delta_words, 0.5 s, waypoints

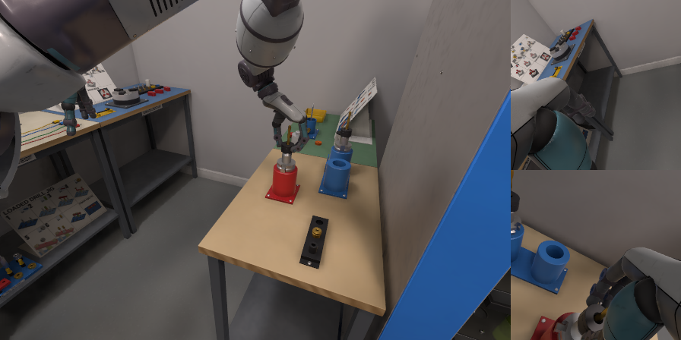R 115 344 750, 0 100 1, 87 1 -49, 34, tips 21 29 153, 34 83 155, 8 84 154. L -515 266 717, 0 100 0, 20 0 -98, 119, tips 21 13 152, 30 -130 154, 6 -130 154. Base. Camera 538, 1 51 86, 100 -2 0

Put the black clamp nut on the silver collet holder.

R down 2 near 1 tipnear 1 cw 64 close 16t502521495i498490498m500493498 L right 1 B500500500
